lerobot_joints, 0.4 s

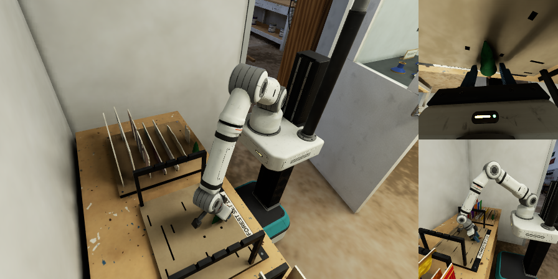R joints -30 55 98 6 56 6, 434 239 23, -46 -16 -87, 34 -94 0, 50. Torso joints 580. Base. Camera 776 646 816, -41 -66 -63, -87 49 6
{"j1.pos": -30.0, "j2.pos": 54.8, "j3.pos": 98.0, "j4.pos": 6.1, "j5.pos": 56.3, "j6.pos": 5.6, "grip.pos": 46, "t1.pos": 580.0, "forward.pos": 0.0, "left.pos": 0.0, "turn_left.pos": 0.0}

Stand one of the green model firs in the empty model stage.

{"j1.pos": -29.0, "j2.pos": 64.9, "j3.pos": 83.1, "j4.pos": 7.1, "j5.pos": 79.5, "j6.pos": 5.0, "grip.pos": 46, "t1.pos": 580.0, "forward.pos": 0.1, "left.pos": 0.0, "turn_left.pos": 0.0}
